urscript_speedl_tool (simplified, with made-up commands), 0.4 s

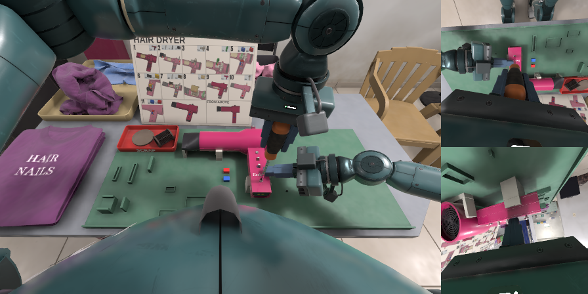R 124 416 250, -86 46 24, -27 0 -96, 0. L 105 277 231, 0 100 0, -96 0 28, 29. Base. Head 0 52. Camera 509, 0 78 62, 100 0 0

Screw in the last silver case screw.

right: speedl(in_tool([0.000, 0.000, 0.000, 0.00, 0.00, 0.00]), a=5)
right: rq_move(255)
left: speedl(in_tool([0.004, -0.007, 0.000, 0.02, -0.01, 2.23]), a=5)
left: rq_move(255)
set_base([0.000, 0.000, 0.000])
set_head([0.00, 0.00])
